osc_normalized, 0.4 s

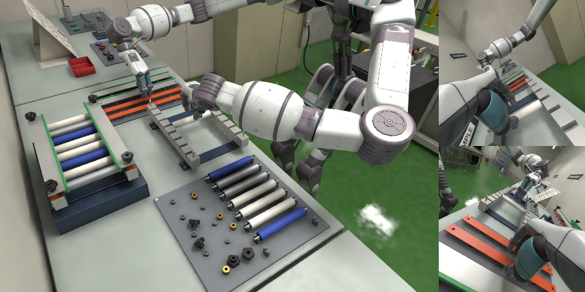R 706 -348 53, 1 4 -100, 0 100 4, 32, tips 22 32 153, 33 84 154, 9 85 154. L 631 -44 100, -2 -30 -95, 0 95 -30, 23, tips 21 -36 152, 33 -80 155, 9 -80 154. Base. Camera 1034 774 723, -40 -64 -66, -85 53 0

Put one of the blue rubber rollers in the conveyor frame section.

[0.000, 0.000, 0.000, 0.000, 0.000, 0.000, 0.45, 0.000, 0.000, 0.000, 0.000, 0.000, 0.000, 0.000, 0.000, 0.000, -0.005, 0.534, 0.051, 0.000, 0.000, 0.000, 0.57, 0.000, 0.000, 0.000, 0.000, 0.000, 0.000, 0.000, -0.006, 0.000, 0.000, 0.000, 0.000]
